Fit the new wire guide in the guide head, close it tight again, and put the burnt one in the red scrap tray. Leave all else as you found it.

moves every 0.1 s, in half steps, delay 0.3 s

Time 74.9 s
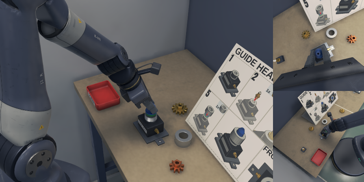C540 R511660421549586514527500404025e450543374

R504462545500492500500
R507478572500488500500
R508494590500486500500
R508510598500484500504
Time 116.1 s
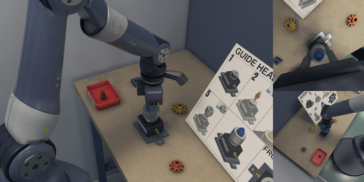C540 R509665421500600500508500400050e464548382

R499502502499612502500
R499502502499610502500
R499502502498610503500
R500502503498612503500
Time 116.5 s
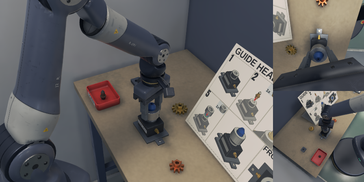C540 R509665420501600501424501435050e464548382

R500502503498612503500
R500502503498612503500
R502502501499612504500
R502502501500612503500
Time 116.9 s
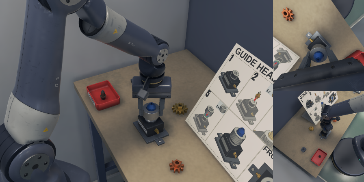C540 R509666420501600500401501512050e464548382

R502502501500612503500
R502502501500612503500
R502502501500612503500
R502502501500612503500
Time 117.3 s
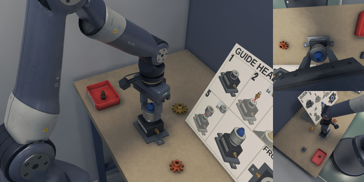C540 R509666420501600500442501582050e464548382

R502500501500612503500
R503500500500610503500
R503500500500610503500
R503500500500612503500
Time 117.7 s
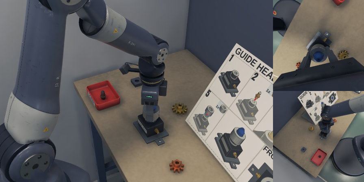C540 R509666421501600500513500599050e464548382

R503500500500612503500
R501500498500610503500
R501500498502588501500
R501500498502564501500
